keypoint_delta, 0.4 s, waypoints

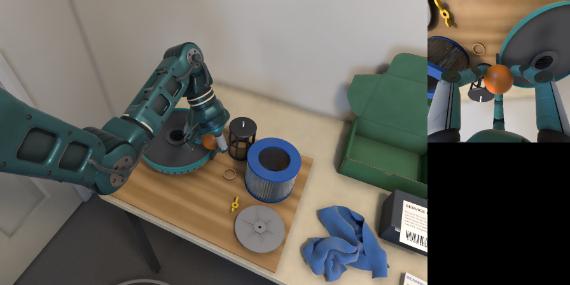R -10 607 509, 7 97 22, -54 -15 83, 50, tips 0 -33 152, 28 16 152, -30 17 152. Base. Camera 747, -1 78 63, 100 1 0

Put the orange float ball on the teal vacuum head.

R428500572485498476487515442t500514495i482490493m519489493 B500500500
